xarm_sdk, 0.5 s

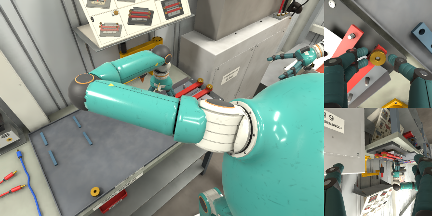R 398 -284 152, 26 79 -56, -95 31 0, 126, tips 0 -75 146, 12 74 147, -12 74 147. L 418 262 73, 0 1 -100, 52 86 0, 36, tips 0 27 145, 12 -26 147, -12 -26 146. Base. Camera -146 431 683, 64 -20 -74, -29 -96 0
right.set_servo_cartesian([397.7, -283.8, 151.7, -180.0, 56.2, -108.2])
right.set_gripper_position(850)
right.move_thumb(0.0, -74.9, 145.6)
right.move_index(11.5, 73.7, 146.7)
right.move_middle(-11.5, 73.7, 146.7)
left.set_servo_cartesian([418.1, 262.0, 72.8, 179.9, -0.3, 148.9])
left.set_gripper_position(245)
left.move_thumb(0.0, 27.3, 145.2)
left.move_index(11.5, -26.3, 146.9)
left.move_middle(-11.5, -25.9, 146.4)
base.move(0.0, 0.0, 0.0)

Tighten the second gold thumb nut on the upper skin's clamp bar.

right.set_servo_cartesian([397.7, -283.7, 151.3, -180.3, 56.2, -108.4])
right.move_index(11.5, 73.6, 146.8)
right.move_middle(-11.5, 73.6, 146.8)
left.set_servo_cartesian([417.7, 261.4, 74.3, 179.8, -0.3, 190.5])
left.set_gripper_position(247)
left.move_thumb(0.0, 27.1, 145.2)
left.move_index(11.5, -26.8, 146.5)
left.move_middle(-11.5, -25.8, 146.3)
